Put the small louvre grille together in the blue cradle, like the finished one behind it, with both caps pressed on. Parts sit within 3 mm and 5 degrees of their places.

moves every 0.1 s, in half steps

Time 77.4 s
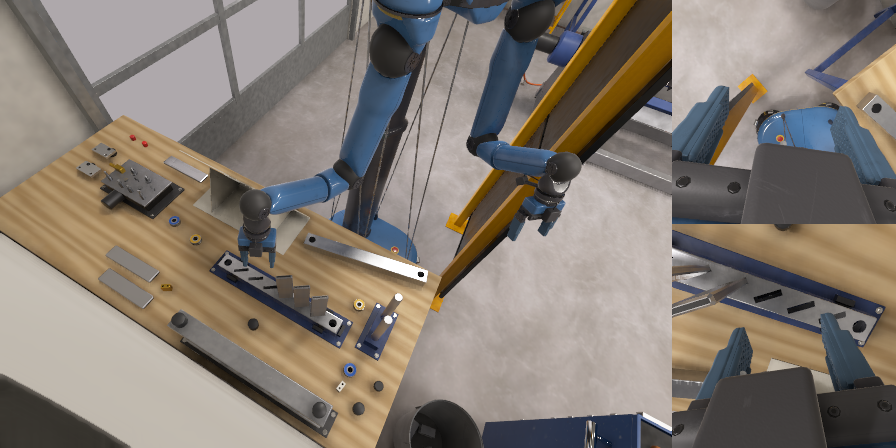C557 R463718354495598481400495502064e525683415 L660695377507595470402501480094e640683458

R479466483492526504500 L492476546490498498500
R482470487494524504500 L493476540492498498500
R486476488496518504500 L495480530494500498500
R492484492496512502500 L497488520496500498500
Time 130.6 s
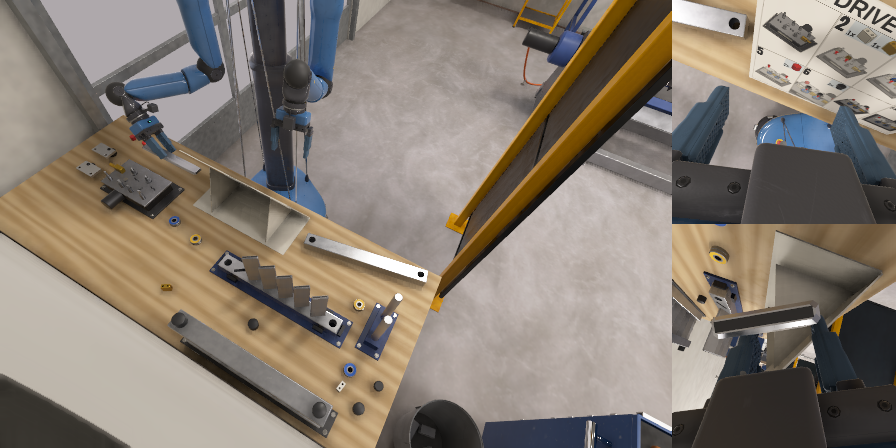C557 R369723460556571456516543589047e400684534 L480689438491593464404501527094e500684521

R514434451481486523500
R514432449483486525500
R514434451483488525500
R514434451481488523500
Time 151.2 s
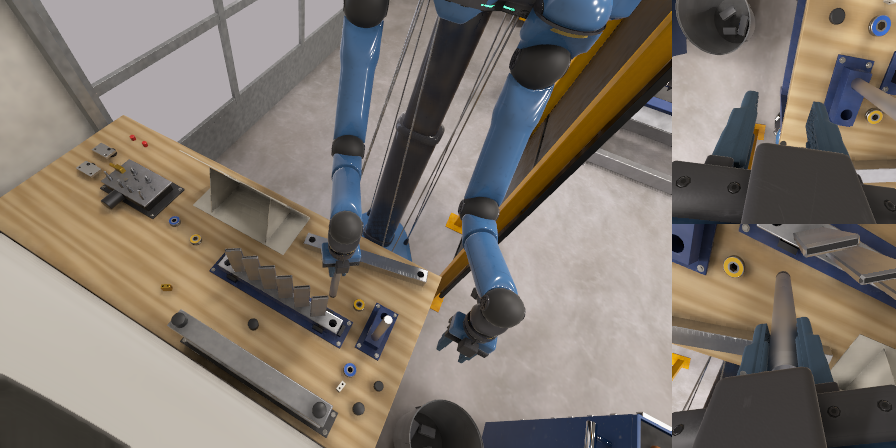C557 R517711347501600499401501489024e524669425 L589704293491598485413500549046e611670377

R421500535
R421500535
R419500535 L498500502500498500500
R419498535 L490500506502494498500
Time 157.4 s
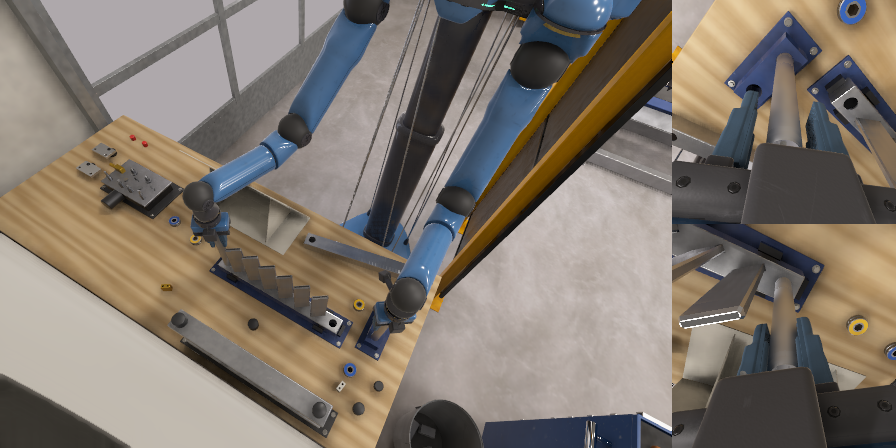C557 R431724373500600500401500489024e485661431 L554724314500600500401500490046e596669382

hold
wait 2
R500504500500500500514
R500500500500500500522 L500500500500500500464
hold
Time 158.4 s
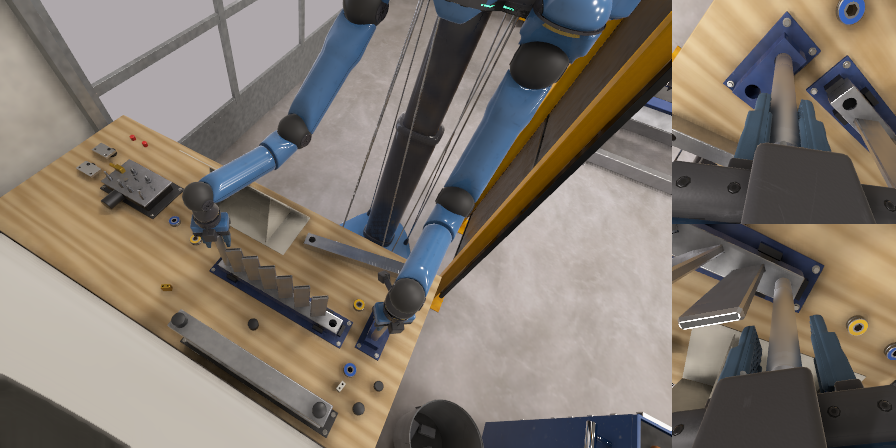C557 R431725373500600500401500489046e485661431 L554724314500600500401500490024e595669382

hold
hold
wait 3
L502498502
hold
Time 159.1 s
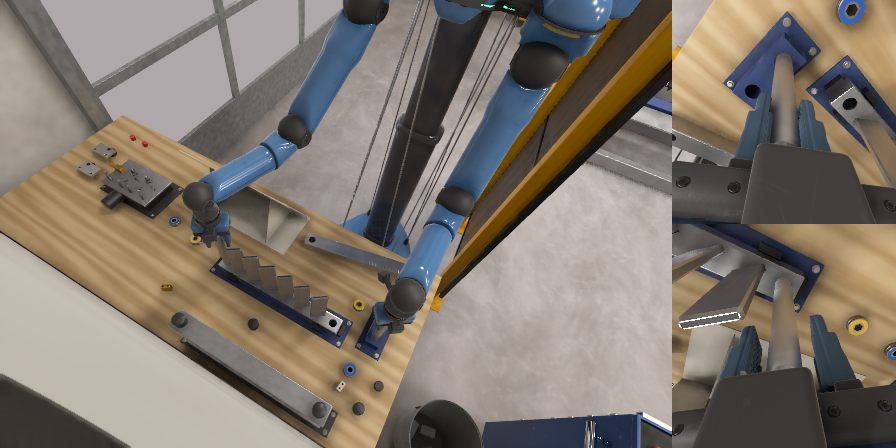C557 R431725373500600500401500489046e485661431 L554724314500600500401500490024e596669383

hold
hold
R500490510 L500492500
R501482520 L500482500
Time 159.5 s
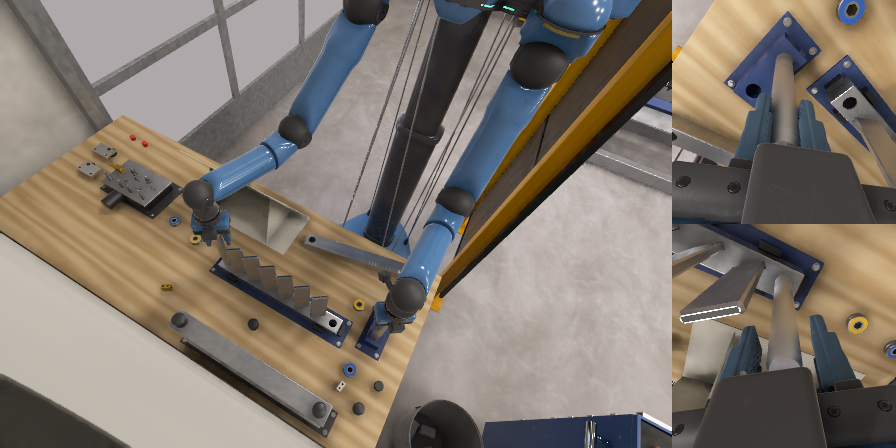C557 R431723374500600500401500489046e485662432 L554723314500600500401500490024e596669383

R501472536 L500472502
R502462548500498502500 L500464502
R502460556502498508500 L500460502
R502460558506496512500 L498460500
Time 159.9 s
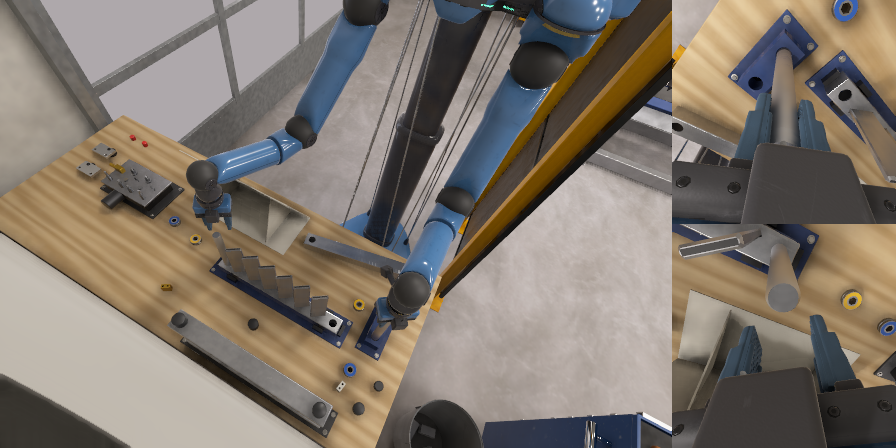C557 R431715385496600501401496488046e489668439 L554715314500600500401500490024e595669382

R498462552509492518500 L492470502
R497466540511486524505 L484482505
R517476521513482522500 L468486509
R538486501515478518504 L452486514
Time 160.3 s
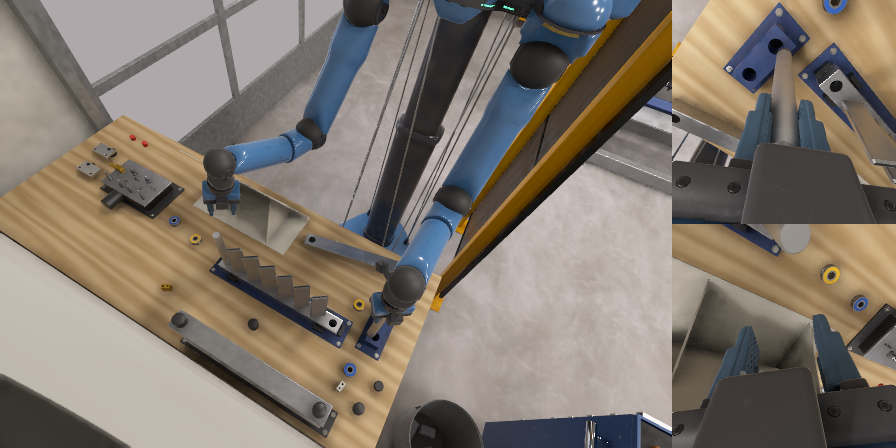C557 R434709391480598508405483475051e496673444 L548711316500600500401500490024e593668381

R554492488514474514500 L439490518
R563494482512470512500 L429496520
R567496480512470512500 L425498521
R565496480512472512504 L427500518
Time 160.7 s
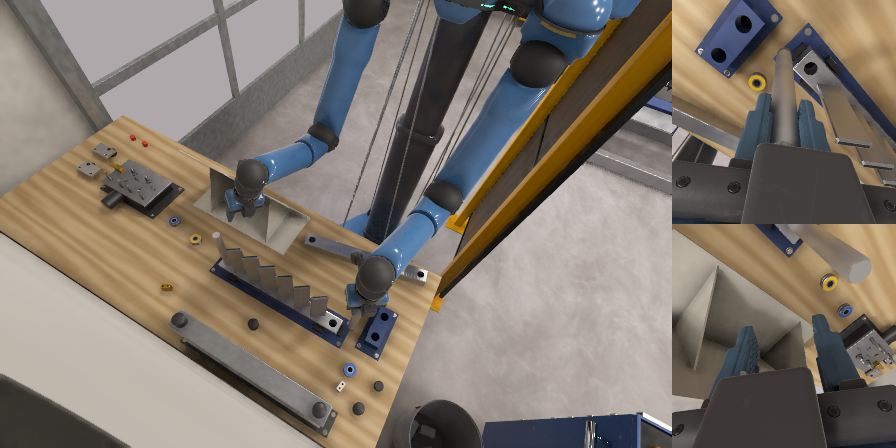C557 R448708387469594512415478453050e505676445 L533710320500600500401500490024e585664381

R563496480512472510500 L435502518
R565496480512470510506 L443504516
R565494478512470512500 L458504511
R565496478512472512500 L474502507
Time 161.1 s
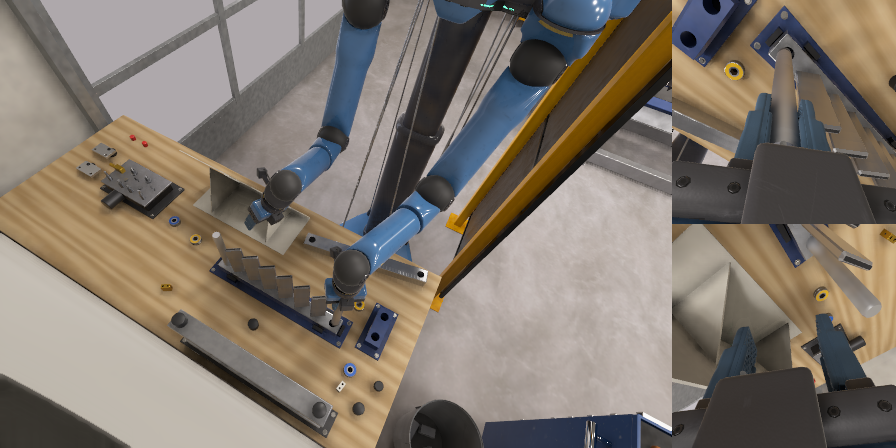C557 R462707382458590513430477433056e514678445 L521712324500600500401500490024e578659380

R565498480512472510500
R565502484512474508504 L498498500
R562516494510476504500
R556532506508480500500
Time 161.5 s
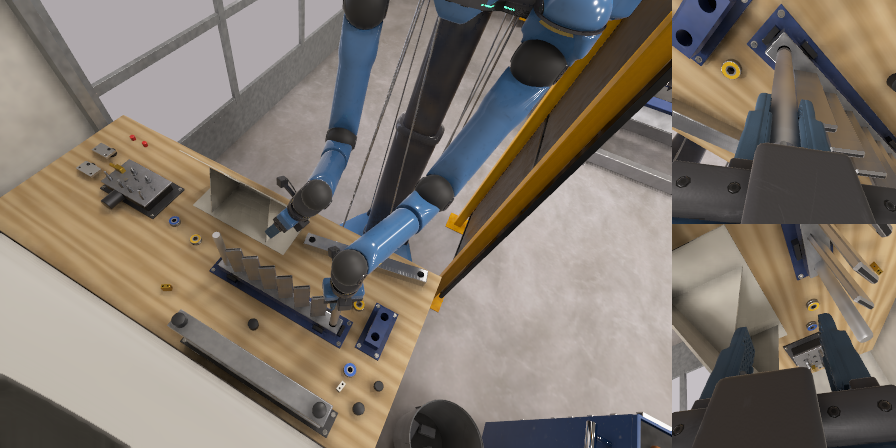C557 R476709379452587511445480419060e520680447 L521712324500600500401500490024e577658380

R553548518506484496500
R549558528506486492504
R547562532506488490500
R549562530504488490500
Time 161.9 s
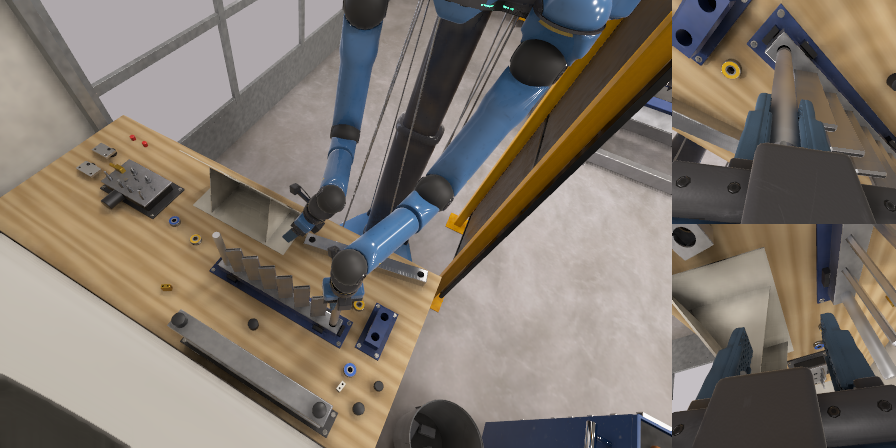C557 R487722385455589510453487413064e524682456 L520712324500600500401500490024e577658380

R549562530506486490500
R547562530506486490504
R547562532504488490500
R549562532506488490500
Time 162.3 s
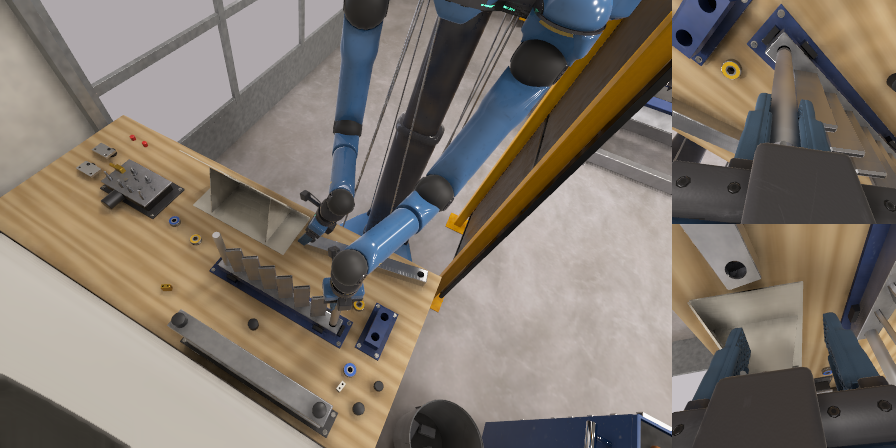C557 R498736392461592510461493408068e526684465 L521712324500600500401500490024e577658380

R549562532506488490500
R545562531504488490504
R537560525504490492500
R529554519504492494500
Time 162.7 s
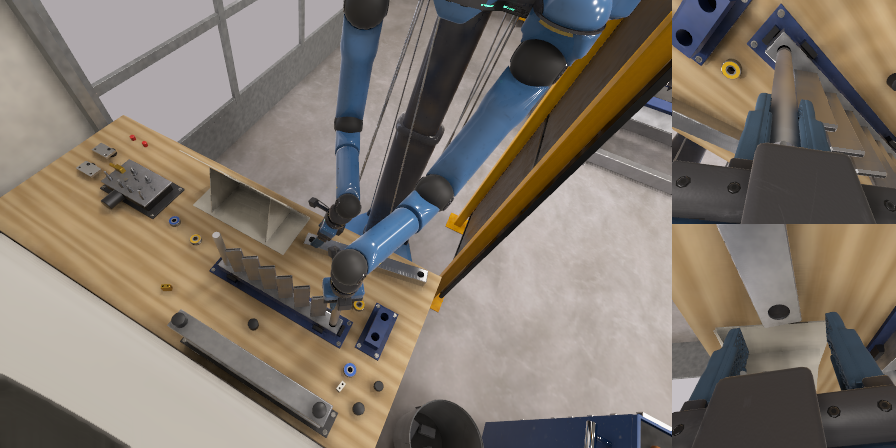C557 R507750398466593510469499405072e527685471 L521712324500600500401500490024e577658380

R518540511
R508528506500498498500
R504514502
R502504500500500500505
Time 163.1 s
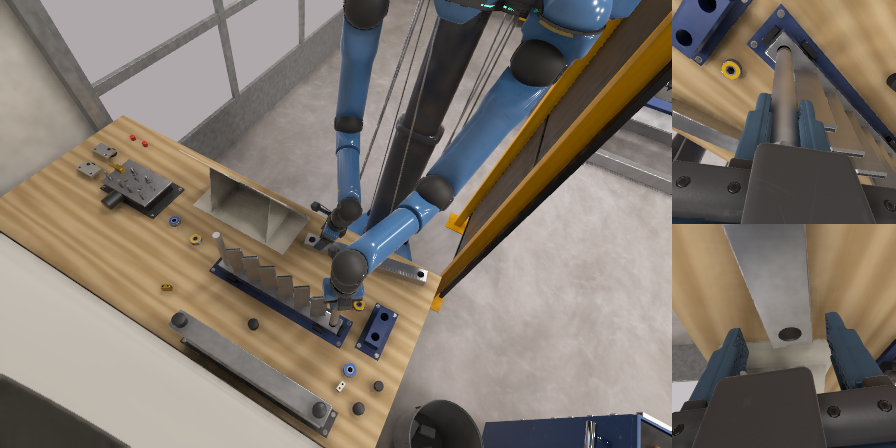C557 R509755399467594510471500404072e527685472 L521712324500600500401500490024e577658380

hold
hold
R500498500500500500497
hold
hold
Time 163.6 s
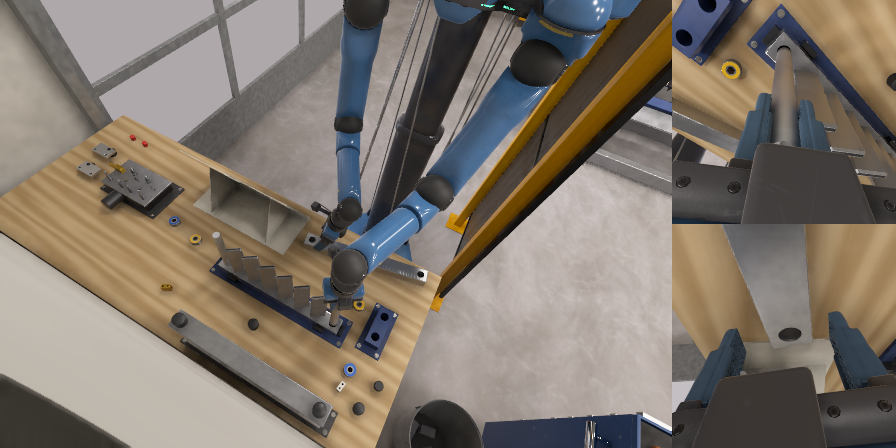C557 R509755399467594510470500404077e527685472 L521712324500600500401500490024e577658380

L500504500
L502508500
L502512500
L502514500
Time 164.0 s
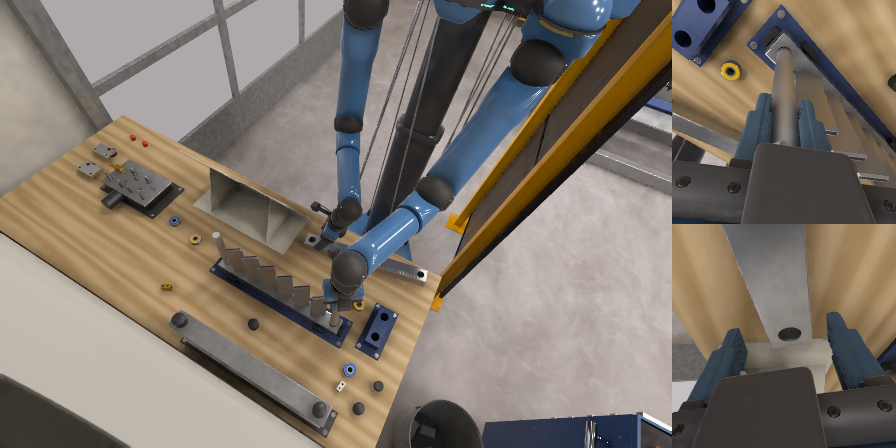C557 R509755399467594510470500404074e527685471 L521713324500600500401500490024e577659380

L500514500
L500514500
L500514500
L500512500
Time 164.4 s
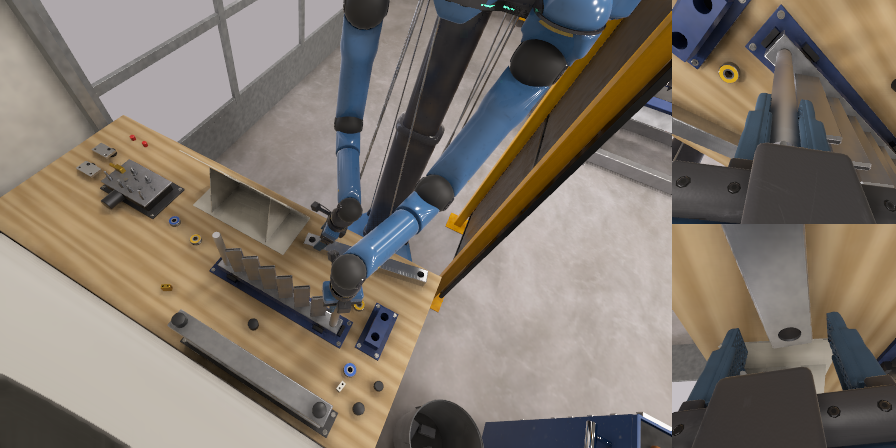C557 R509755399467594510470500404074e527685471 L521717323500600500401500490024e577658380

L500506500
L500502500
hold
hold
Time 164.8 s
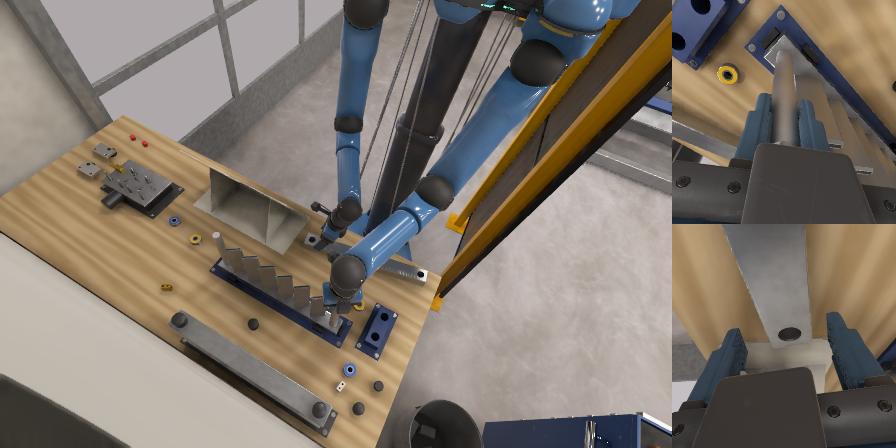C557 R509755399467594510470500404074e527685471 L521718323500600500401500490024e577658380

L500504500
L500512502
L500516502
L500518500
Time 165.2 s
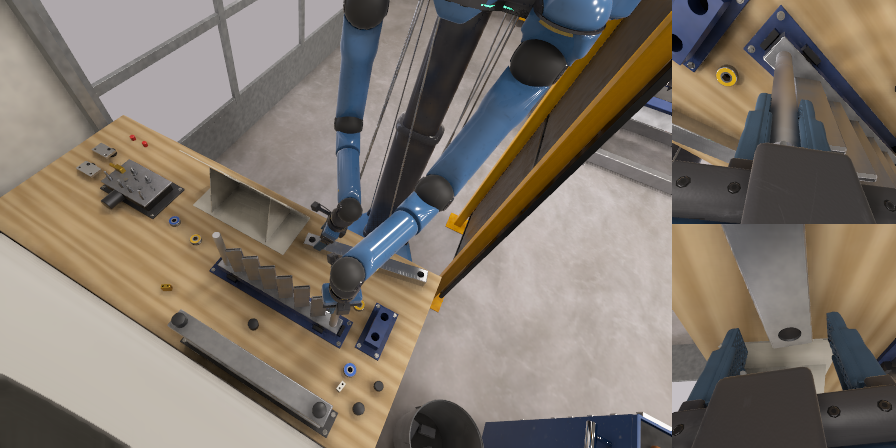C557 R509755399467594510470500404074e527685471 L521721324500600500401500490024e577659380

L500518500
L500514500
L500512500
L500510500
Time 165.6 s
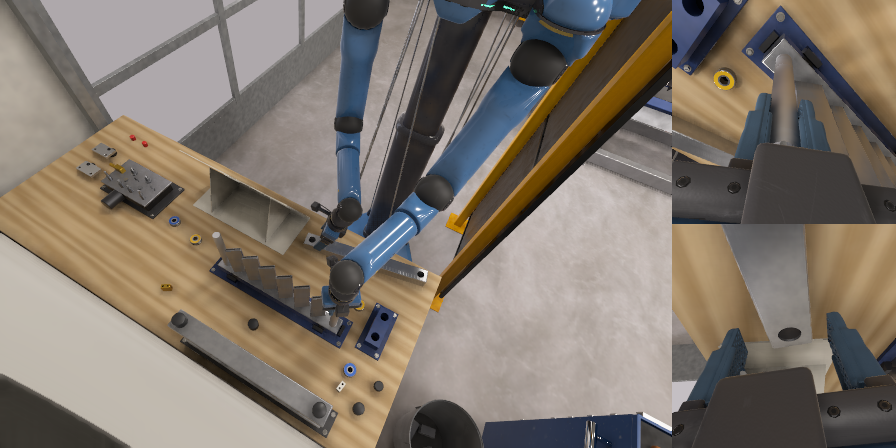C557 R509755399467594510470500404074e527685471 L521724324500600500401500490024e577658380

L502506500
L502510500
hold
hold
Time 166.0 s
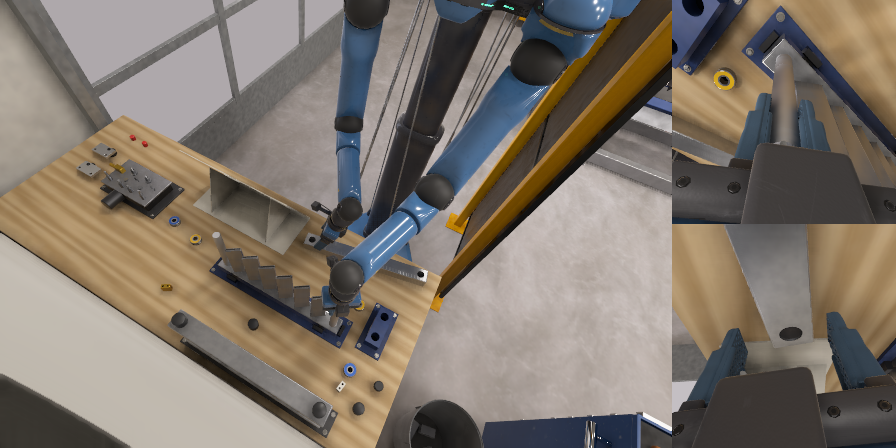C557 R509755399467594510470500404074e527684471 L521724324500600500401500490024e577658380

L500506500500498498515
L500502502500498500524
L502500502500500500500
hold
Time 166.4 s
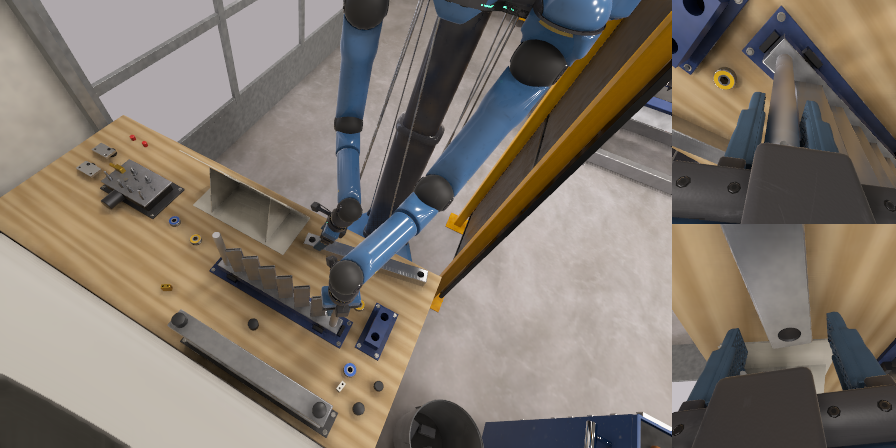C557 R509755399467594510470500404074e527685471 L521724323500600501401500489041e577658380

hold
hold
hold
L500500500
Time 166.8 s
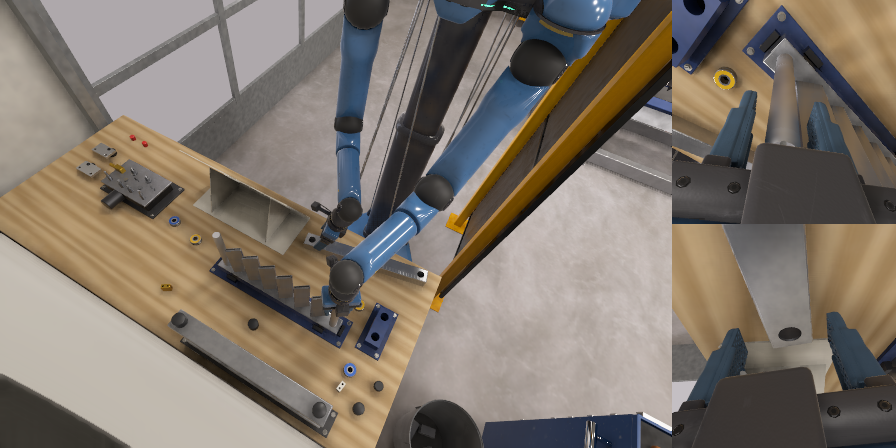C557 R509755399467594510470500404074e527685471 L521724324500600500401500489048e577658380

hold
hold
hold
L500486500
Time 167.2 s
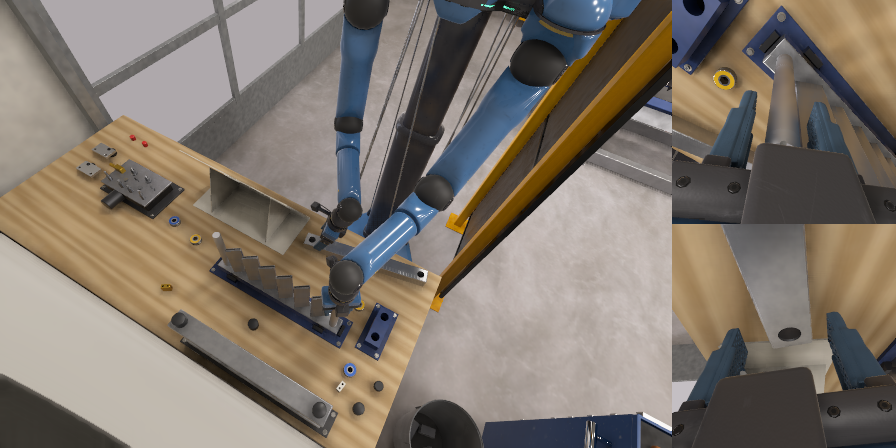C557 R509755399467594510470500404074e527685471 L521724324500600500401500489048e577658380

L500470500
L500454500
L500446502
L500452502500504500500
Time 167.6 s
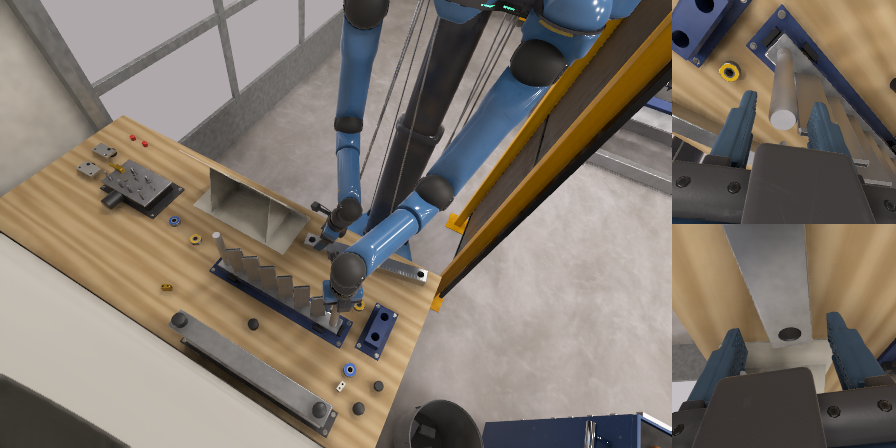C557 R509755399467594510470500404074e527685471 L521714324500600500401500489048e577658380

L502466502500508498500
L510470506502512498500
L516468511504518496500
L531480521504526496500
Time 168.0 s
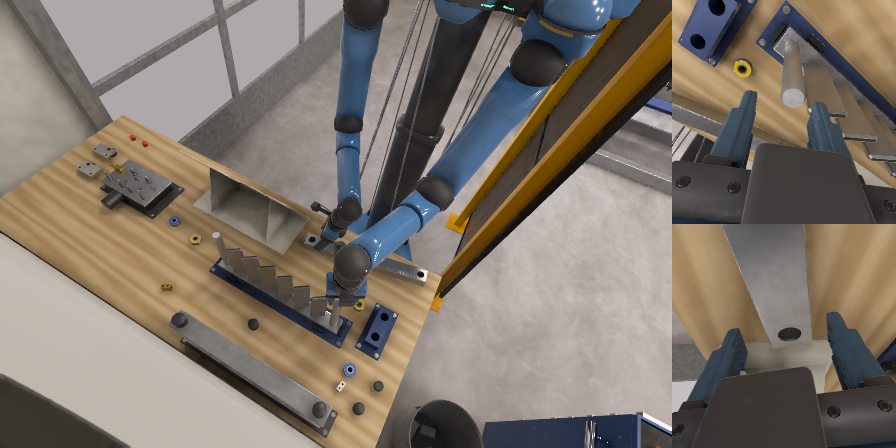C557 R509755399467594510470500404074e527685471 L523707325502600501400502502048e577659381

L543496531504532496500
L549510534506534494500
L549520534506534492504
L549530534506536494500
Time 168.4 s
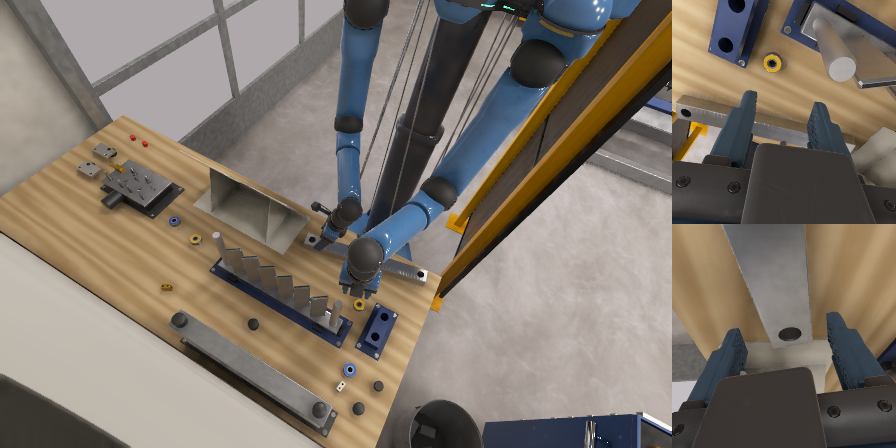C557 R509755399467594510470500404074e527685471 L534710333507600504404506528048e584666386

L549538536506536494506
L549540536504534494500
L549540536504534494508
L549540536506534494500
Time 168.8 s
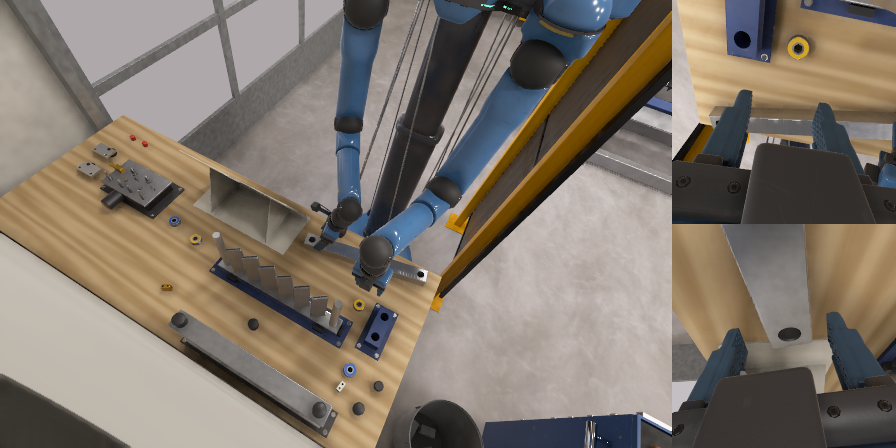C557 R509755399467594510470500404074e527685471 L545719341512599505415508553056e592673394

L549540536506534494500
L549542536506536494500
L549540536504536494504
L549538534504534494500
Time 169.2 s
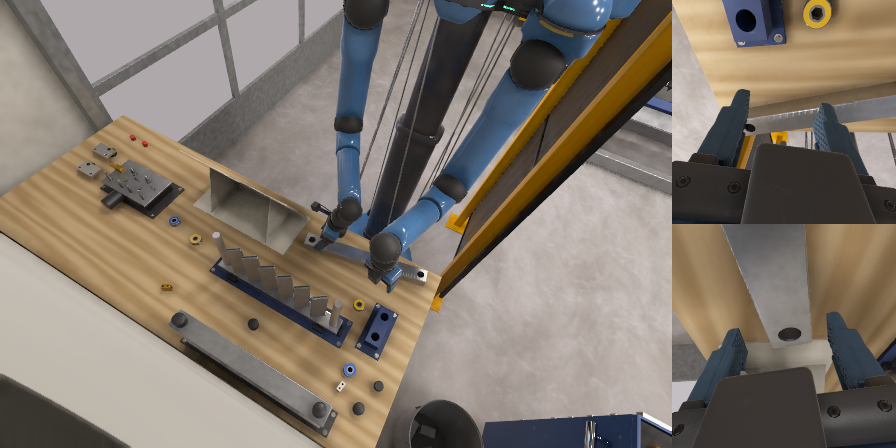C557 R509755399467594510470500404074e527685471 L556728349518598504433509574060e600679403

L547538534506534494500
L547534532506534494500
L545528531504534494505
L543524529504536494500
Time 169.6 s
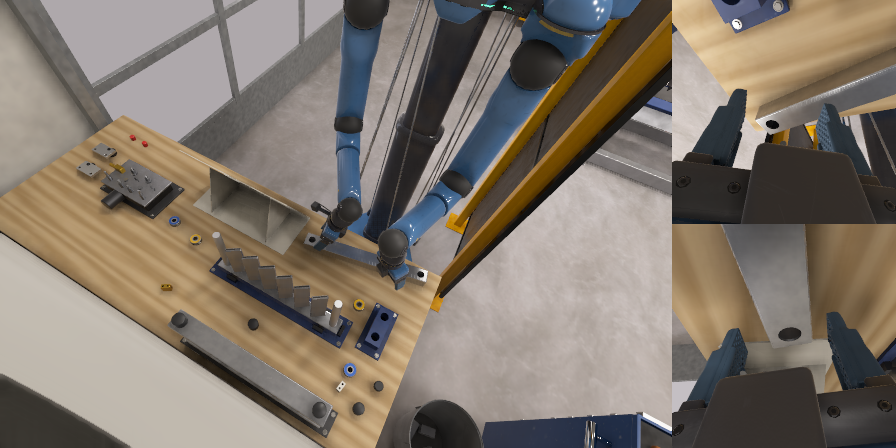C557 R509755399467594510470500404074e527685471 L567735355524597502456509589065e608682411

L541522529504536494500
L541522529504534494500
L541522529506534494504
L541522529506534494500
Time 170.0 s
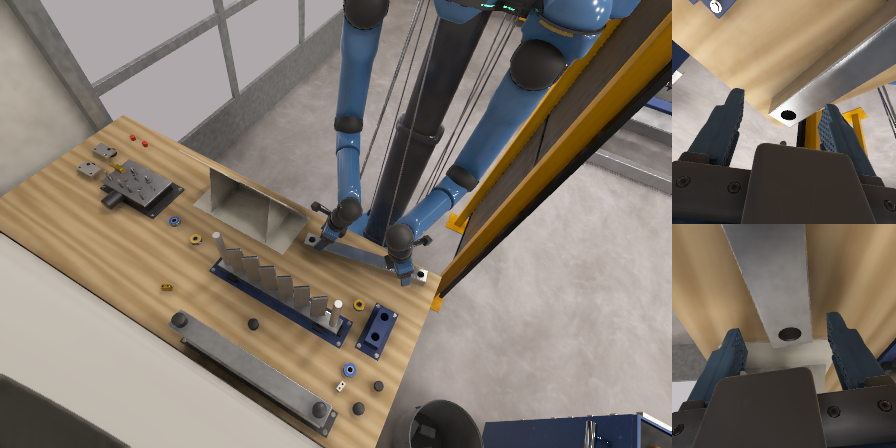C557 R509755399467594510470500404074e527685471 L576740362528596499482507598069e615684419

L541522529504534494500
L541524529504534494500
L541524529506536494504
L539524531506536494500
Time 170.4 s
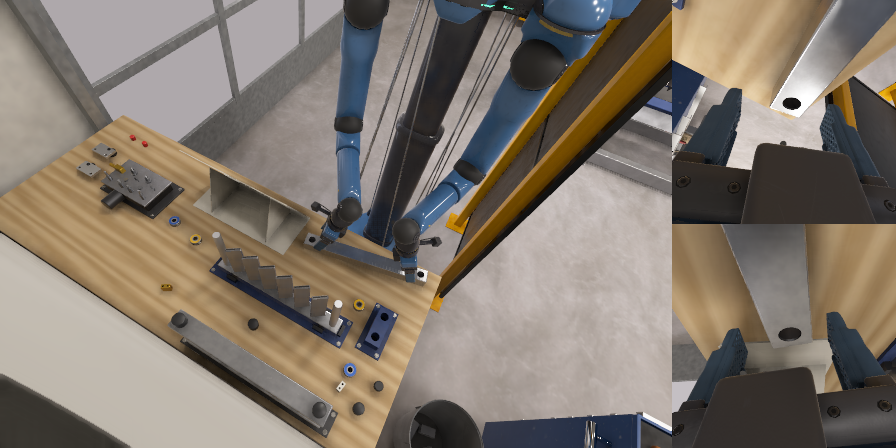C557 R509755399467594510470500404074e527685471 L585746368532595494510503599073e623685426

L537524529504532494500
L533528525504526496500
L525532517502520498504
L514530510502512498500
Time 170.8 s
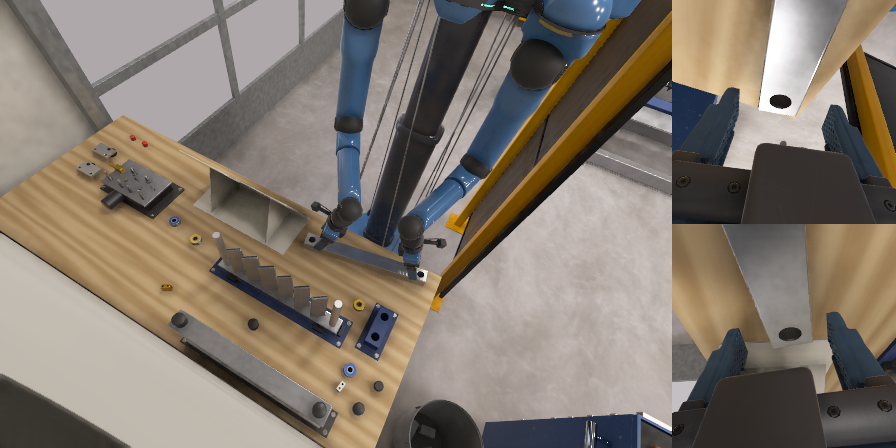C557 R509755399467594510470500404074e527685471 L592752373533594490528500596077e629684433

L506524504502506498500
L502512502
hold
L500500500
hold
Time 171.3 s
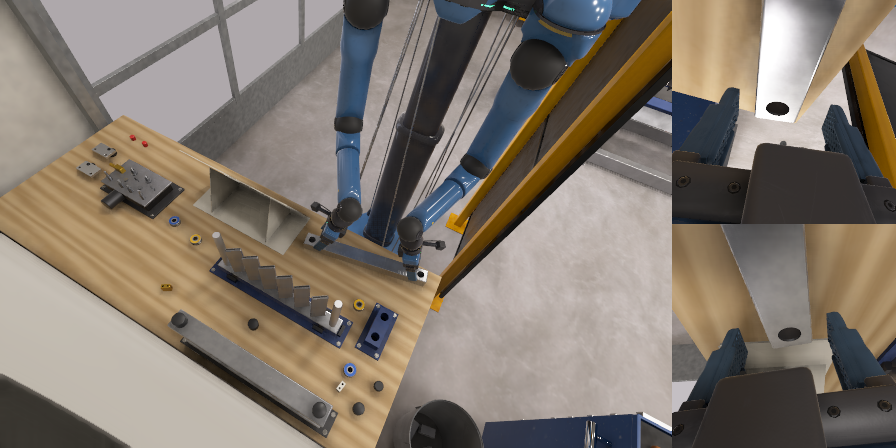C557 R509755399467594510470500404074e527685471 L592755373533594490530499595077e630684433

R500502500500500500492 L500502500500500500489
R496510498 L498510496498500502500
R494520496 L498520494
R496530498 L500528496
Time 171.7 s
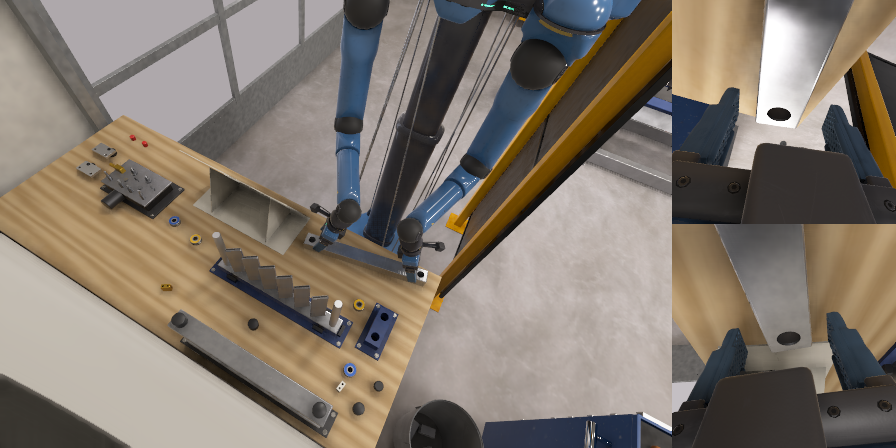C557 R508757398467594510470500404068e527684471 L592757372533594489530500595077e629684433

R500534498 L500534498
R500536500 L500536500
R500534500 L500534500
R500526500 L500526500
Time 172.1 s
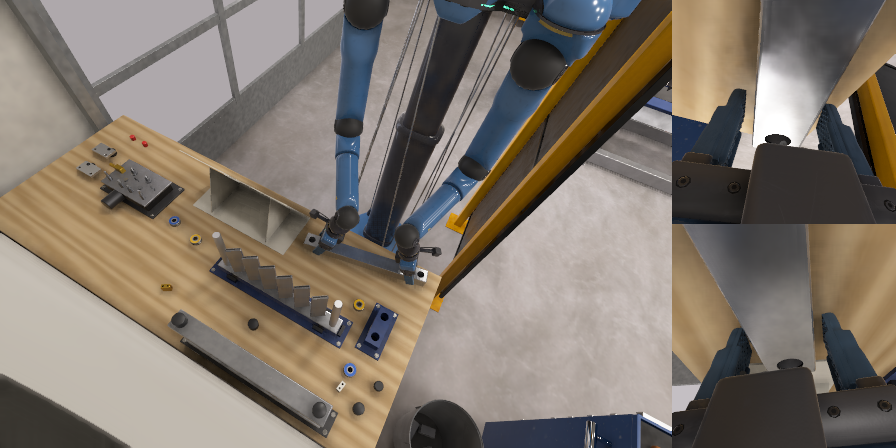C557 R508765398467594510470500404066e527684468 L592765372533594489530500595066e627684431

R500518500 L500518500
R500512500 L500510500
R502506500500500498500 L500506500
hold
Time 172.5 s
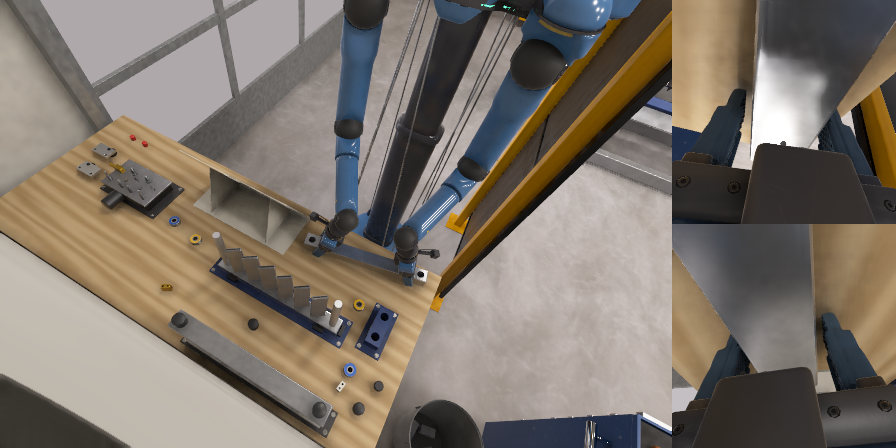C557 R508768398467594510470500404066e527684467 L592768372532594489530500595066e627684430

R500500502
hold
hold
R500500500500500500470 L500500500500500500470
hold
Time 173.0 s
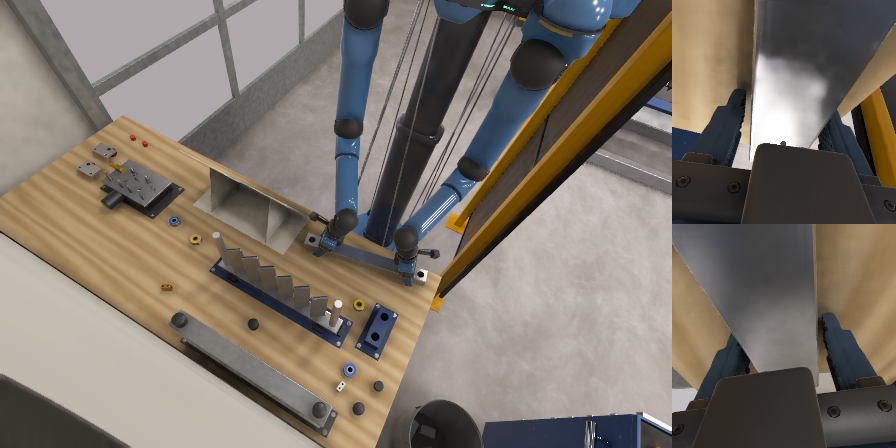C557 R508769398468594510471500404065e527684467 L592768372532594489530500595066e627684430

hold
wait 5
R500498500500500500516
hold
hold
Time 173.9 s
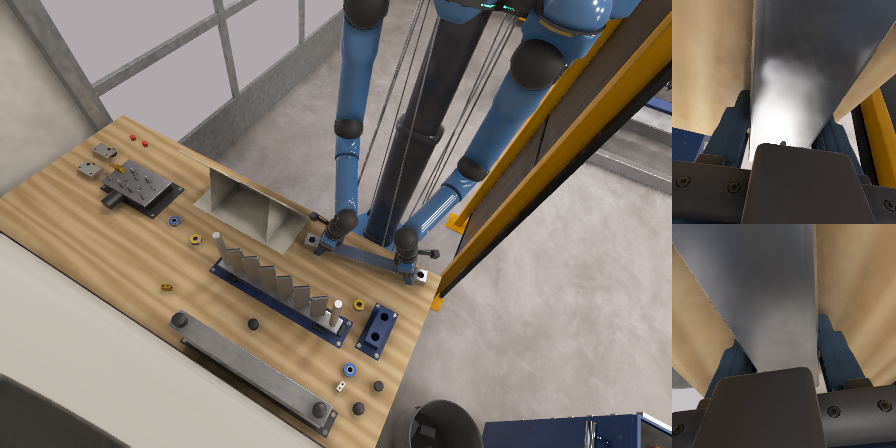C557 R508769398468594510470500405054e527684467 L592768372532594490530500595055e627684430

hold
hold
hold
hold
hold
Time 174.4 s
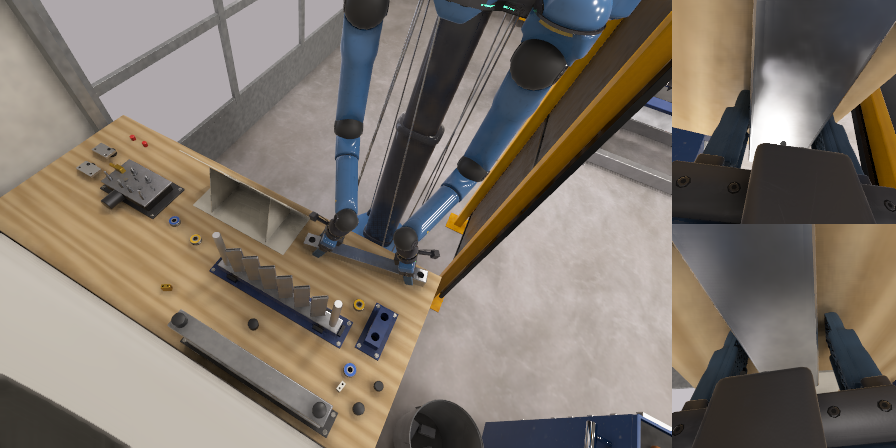C557 R508768398468594510470500404070e527684467 L592768372532594489530500595055e627684430

R500476500
R502452498
R502442494
R496438488
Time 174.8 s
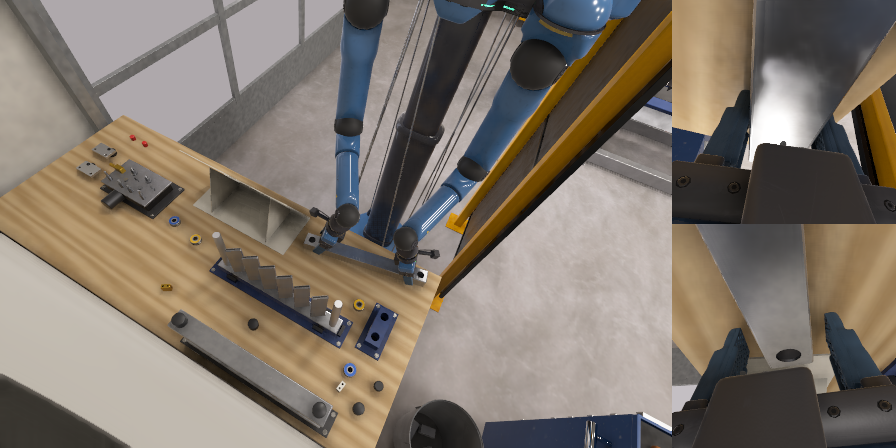C557 R509760398468594510470500404070e527684469 L592768372532594490530500595055e627684430

R485436474500504500500
R477438461500506500500
R472438453500506502500
R470438451502506502500
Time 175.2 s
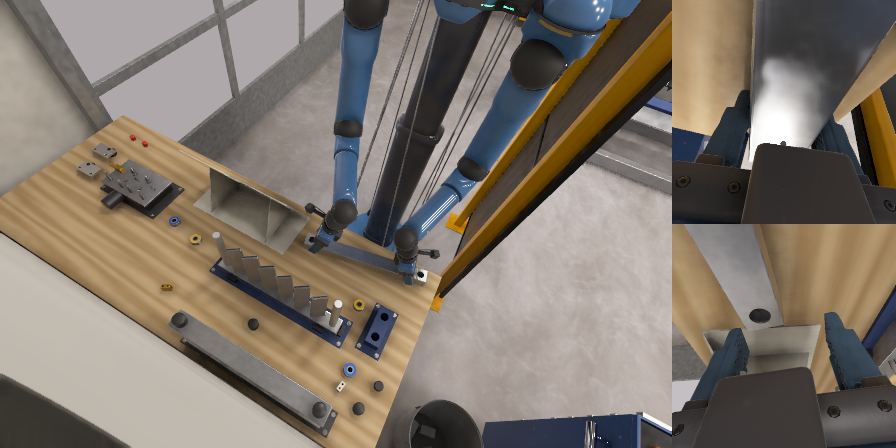C557 R504746390468594511467500406070e526684463 L592768372532594490530500595055e627684430

R468438453502506500500
R464438455500506500500
R457444463
R449448474500504500500
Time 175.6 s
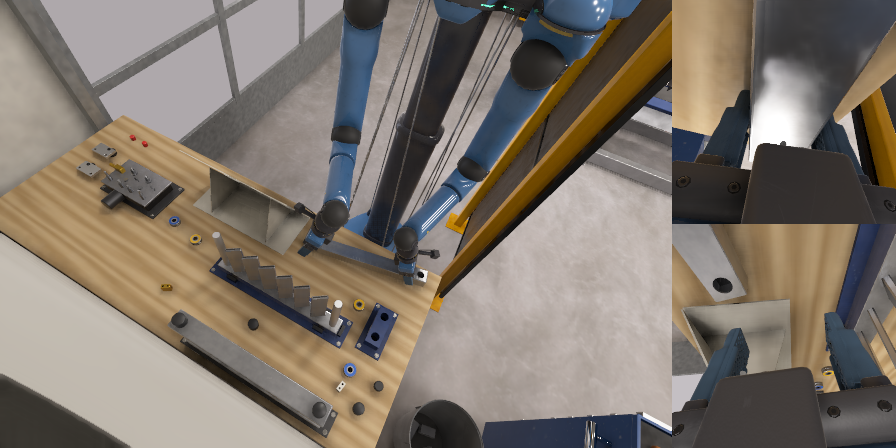C557 R495733380468594512464500407070e524681452 L592768372532594490530500595055e627684430

R439454482500506500500
R432458488500506500500
R428460492500504502500
R426460494500504502500
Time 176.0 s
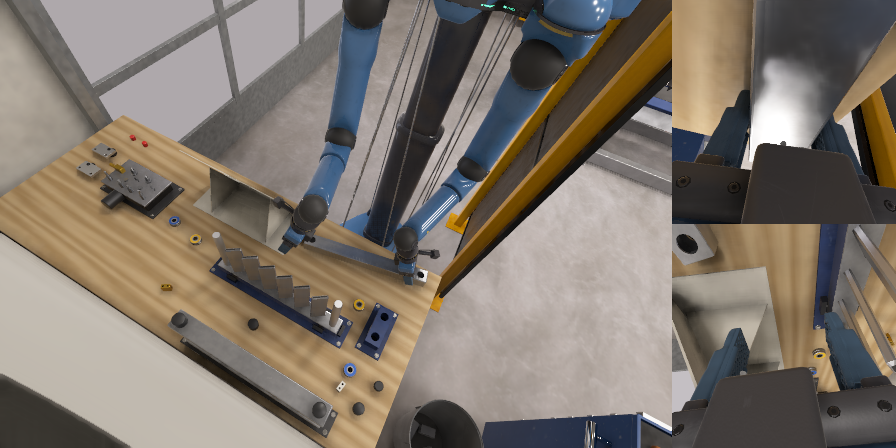C557 R481723378469594514460500408070e519679446 L592768372532594489530500595055e627684430

R426460494500504500500
R428460494500504500500
R428462492500506502500
R426466490500506502500
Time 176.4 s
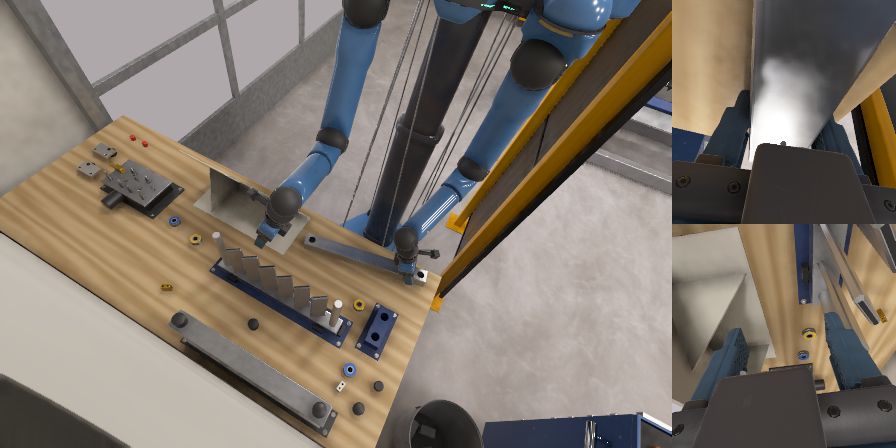C557 R464714376469594515457500410070e512676440 L592768372532594489530500595055e627684430

R423476485500504500500
R423486481500504500500
R427496476500504502500
R435508474500504502500
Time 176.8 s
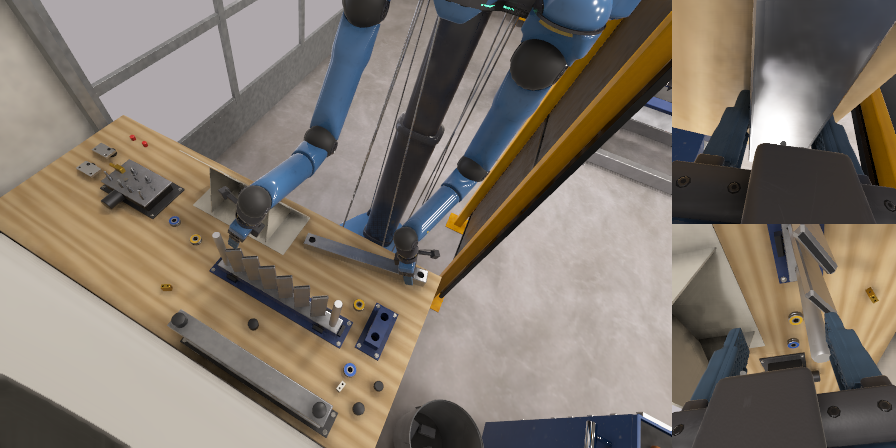C557 R447711372470594516454500411070e503670432 L592768372532594490530500595055e627684430

R453528478
R473542483
R490540490498500500500
R496528496
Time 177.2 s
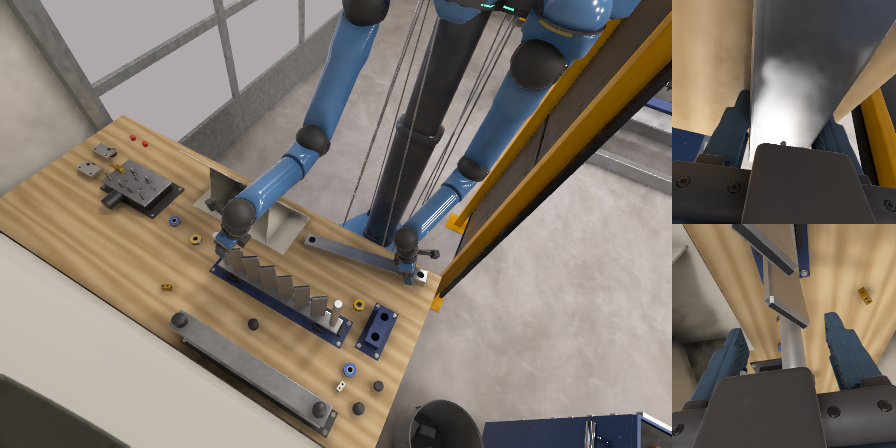C557 R440719369470594517452500412070e498665428 L592768372532594489530500595055e627684430

R500516500
hold
hold
hold
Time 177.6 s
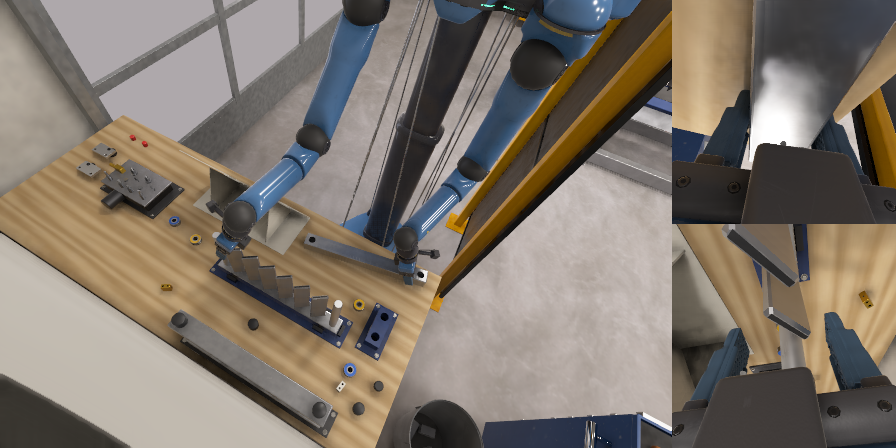C557 R440721369470594516452500412070e498666428 L592768372532594489530500595055e627684430

R502500504
R506500510
R506500514
R506500512
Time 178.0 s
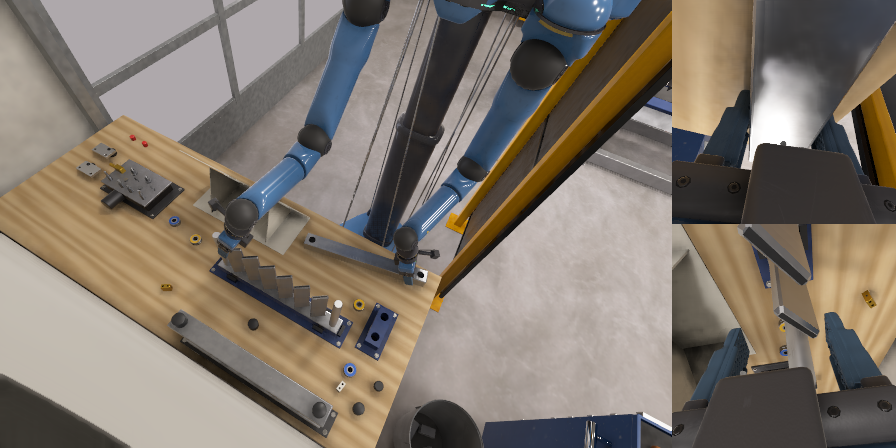C557 R441721371470594516453500412070e499667430 L592768372532594489530500595055e627684430

R504500510
hold
R502498504
hold
